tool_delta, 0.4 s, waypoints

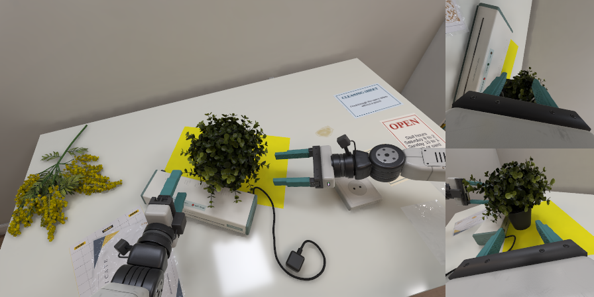R 102 587 389, -95 26 18, 19 0 98, 80. L -171 526 312, 8 31 95, 3 -95 31, 66. Camera 678, -8 77 63, 99 10 0

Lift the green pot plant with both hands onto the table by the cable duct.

R503502568500500500500 L498500532
